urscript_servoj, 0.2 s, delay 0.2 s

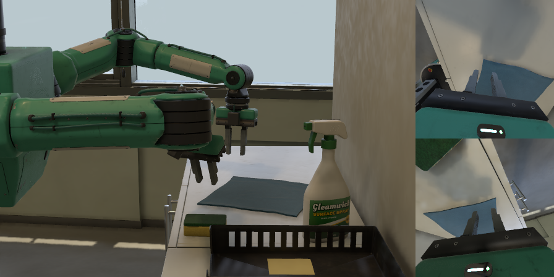R joints 92 2 -97 96 80 -62 30, 503 202 84, 15 36 -92, -92 39 1, 30. L joints 110 67 -119 93 102 -79 -82, 577 474 84, -3 -7 -100, 97 -25 -1, 30. Torso joints 503. Camera 555 -1434 574, -3 97 -23, 100 3 -1
servoj([1.6041, 0.0325, -1.6959, 1.6678, 1.3948, -1.0820, 0.5236]) # right
rq_move(186) # right
servoj([1.9228, 1.1651, -2.0845, 1.6145, 1.7758, -1.3766, -1.4353]) # left
rq_move(186) # left
set_torso([0.503])

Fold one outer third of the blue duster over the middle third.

servoj([1.5701, -0.0048, -1.7173, 1.6466, 1.3557, -1.0465, 0.5099]) # right
servoj([1.8786, 1.1247, -2.1081, 1.5709, 1.7841, -1.3199, -1.5538]) # left
set_torso([0.504])
